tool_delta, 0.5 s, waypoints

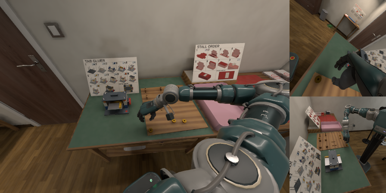R 11 505 288, -1 100 1, -100 -1 -3, 29, tips 15 25 124, 24 68 126, 7 69 126, -10 40 66, -21 39 60. Base. Head -30 47. Camera 619, 0 73 68, 100 0 0

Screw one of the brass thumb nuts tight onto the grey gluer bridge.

R519476542500501487501t500500500r500500499l499500500 B500500500
